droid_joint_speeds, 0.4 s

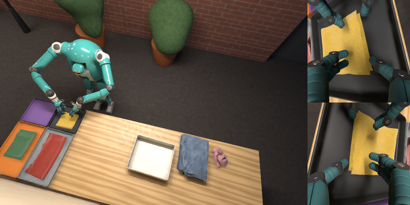R joints 67 46 -70 92 -111 45 -138, 544 -56 845, 34 46 -82, 86 19 46, 43, tips 0 -31 145, 12 29 147, -12 29 146. L joints 64 44 -65 91 -113 50 -139, 544 48 846, 33 -46 -82, -86 20 -46, 43, tips 0 31 145, 12 -29 147, -12 -29 147. Torso joints 486. Base. Camera 1102 944 2483, -48 -6 -87, -23 97 5

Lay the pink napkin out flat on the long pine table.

[0.08, 0.10, 0.04, 0.20, 0.04, 0.13, 0.12, 0.66, 0.000, 0.000, 0.000, 0.000, 0.000, 0.000, 0.000, 0.000, 0.000, 0.07, 0.10, 0.04, 0.21, 0.03, 0.13, 0.13, 0.66, 0.000, 0.000, 0.000, 0.000, 0.000, 0.000, 0.000, 0.000, 0.000, 0.000, 0.000, 0.000, 0.000]
